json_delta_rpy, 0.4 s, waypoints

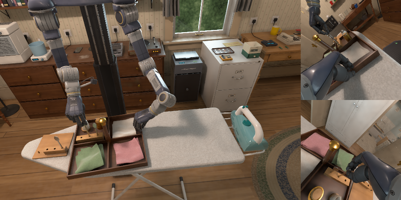R 492 -38 1021, 4 3 -100, 100 9 4, 0, tips 15 39 124, 23 51 125, 6 53 125, -10 43 56, -22 42 51. L 446 233 906, 0 -14 -99, 1 99 -14, 1, tips 15 -39 124, 20 -55 126, 4 -55 125, -14 -54 122, -28 -51 108. Base. Camera 1123 263 1649, -77 3 -64, 8 100 -5

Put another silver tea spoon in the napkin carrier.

{"right": {"position": {"x": -0.2, "y": 0.2, "z": -10.3}, "thumb": {"thumb_x": 0.6, "thumb_y": 14.1, "thumb_z": -5.6}, "index": {"index_x": -1.9, "index_y": -7.7, "index_z": -3.5}, "middle": {"middle_x": -0.5, "middle_y": -6.1, "middle_z": -3.3}, "ring": {"ring_x": -0.1, "ring_y": 0.3, "ring_z": -0.1}, "little": {"little_x": 0.4, "little_y": 0.0, "little_z": -0.1}}, "left": {"position": {"x": 0.1, "y": -0.1, "z": 0.0}, "grip": 0.00, "thumb": {"thumb_x": 1.8, "thumb_y": -19.8, "thumb_z": -8.0}, "index": {"index_x": -0.7, "index_y": 16.0, "index_z": -6.8}, "middle": {"middle_x": 0.5, "middle_y": 3.4, "middle_z": -2.0}, "ring": {"ring_x": 0.3, "ring_y": 1.7, "ring_z": -0.8}, "little": {"little_x": 0.5, "little_y": 0.5, "little_z": 0.0}}}
